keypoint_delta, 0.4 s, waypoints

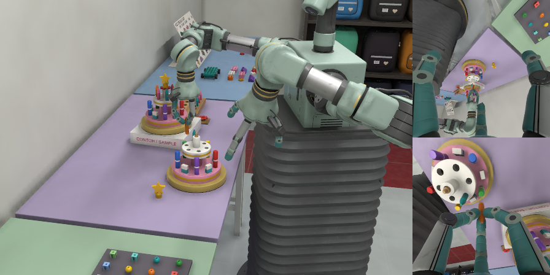R -65 641 1499, 1 100 1, -51 -1 86, 7, tips 0 -10 146, 10 6 146, -10 6 146. L 102 490 1045, -20 91 38, -55 22 -81, 142, tips 0 82 147, 71 -41 147, -71 -41 147. Base. Camera 831, 0 43 90, 100 -1 0

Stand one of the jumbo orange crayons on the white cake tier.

R500502444498499505501499489t500513493i485490490m516492489 L500500500501500501501499500 B500500500
